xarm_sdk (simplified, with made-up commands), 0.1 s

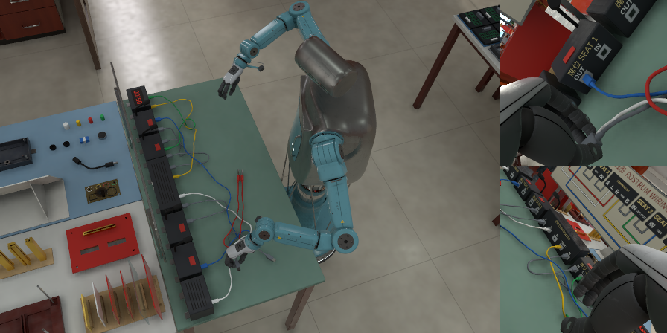R 423 -249 183, 19 23 -96, 62 73 29, 27, tips 16 26 124, 21 68 125, 4 68 125. L 354 496 68, -5 17 -98, -96 -29 0, 10, tips 15 -35 124, 21 -60 126, 4 -60 125. Base. Camera 369 1172 1795, -3 -54 -84, -100 -2 4
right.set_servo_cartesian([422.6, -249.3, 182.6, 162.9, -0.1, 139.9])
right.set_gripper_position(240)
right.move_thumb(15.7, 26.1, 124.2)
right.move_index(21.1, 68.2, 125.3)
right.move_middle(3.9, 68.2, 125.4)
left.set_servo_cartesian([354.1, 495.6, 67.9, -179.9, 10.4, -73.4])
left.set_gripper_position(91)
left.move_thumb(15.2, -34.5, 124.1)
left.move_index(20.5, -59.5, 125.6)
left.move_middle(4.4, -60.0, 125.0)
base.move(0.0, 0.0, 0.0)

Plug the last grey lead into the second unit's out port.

right.set_servo_cartesian([422.5, -249.4, 182.6, 162.8, -0.1, 139.9])
right.set_gripper_position(242)
right.move_thumb(16.1, 26.1, 124.2)
right.move_index(21.7, 68.4, 125.1)
right.move_middle(3.9, 68.3, 125.5)
left.set_servo_cartesian([393.2, 484.2, 66.9, -179.6, 10.0, -87.3])
left.set_gripper_position(0)
left.move_thumb(18.2, -59.4, 114.1)
left.move_index(19.7, -42.7, 118.5)
left.move_middle(4.8, -51.0, 120.9)
base.move(-0.1, 0.1, 0.0)
